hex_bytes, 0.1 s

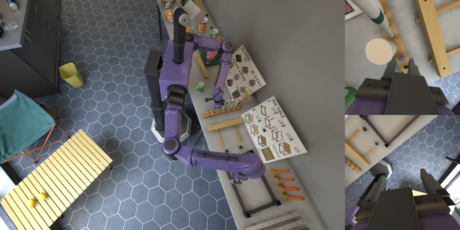R 297 833 70, 0 100 0, -17 0 -99, 94. L 384 1176 586, 30 95 -10, -32 0 -95, 34. Base. Camera 1264, 0 91 41, 100 0 0

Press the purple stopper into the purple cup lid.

8008008008008008000007E3802857800800800A3A800800800
